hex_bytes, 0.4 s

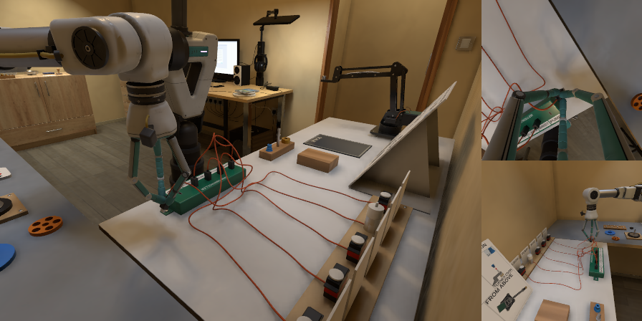R -153 287 452, -1 100 8, -96 -3 27, 5, tips 0 -11 199, 1 0 196, -11 9 199. Camera 358, 1 40 91, 100 -1 0

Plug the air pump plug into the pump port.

9027588A364CAE78B5F3C800800800800800800800800800
